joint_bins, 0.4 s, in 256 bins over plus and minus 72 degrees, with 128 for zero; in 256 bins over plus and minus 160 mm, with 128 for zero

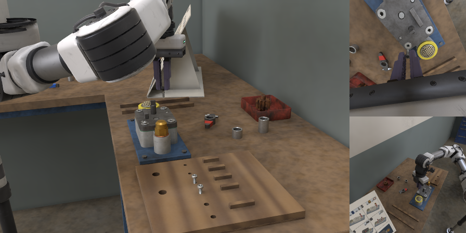R joints 60 103 -69 130 -67 97 -170, 574 48 127, 0 0 -100, -90 43 0, 10. Torso joints 480. Base. Camera 400 -822 383, 21 91 -36, 97 -24 -3

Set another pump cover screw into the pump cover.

128 125 123 131 123 125 128 0 128 128 128 128
